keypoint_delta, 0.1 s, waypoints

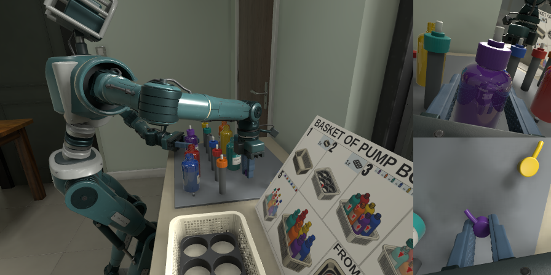R 121 376 690, 0 100 0, 38 0 -93, 19. L -70 346 901, 91 0 -42, -42 0 -91, 53. Base. Camera 1241, -1 34 94, 100 4 0

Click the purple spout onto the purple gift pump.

R499416504505500483491500517 L500500500504500509496500491
